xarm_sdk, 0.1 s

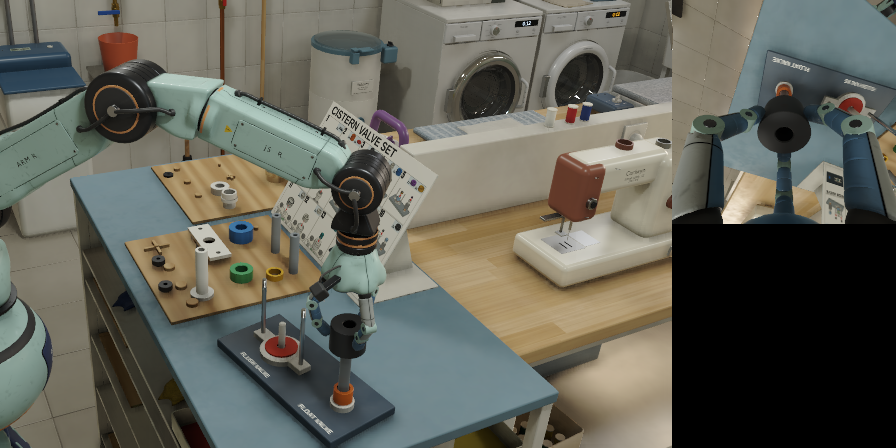R 490 -397 173, 0 0 -100, 1 100 0, 51, tips 0 -32 146, 29 17 146, -29 17 146. Base. Camera -4 -1266 902, 41 78 -48, 90 -43 6
arm.set_servo_cartesian([490.2, -396.6, 172.6, 180.0, -0.1, 179.7])
arm.set_gripper_position(302)
arm.move_thumb(0.0, -32.2, 146.1)
arm.move_index(29.1, 16.5, 146.1)
arm.move_middle(-29.3, 17.3, 146.1)
base.move(0.0, 0.0, 0.0)

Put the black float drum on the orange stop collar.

arm.set_servo_cartesian([490.2, -396.6, 168.6, 180.0, 0.0, 179.7])
arm.set_gripper_position(214)
arm.move_thumb(0.0, -17.7, 141.4)
arm.move_index(11.0, 5.1, 138.3)
arm.move_middle(-10.7, 7.2, 139.1)
base.move(0.0, 0.2, 0.0)
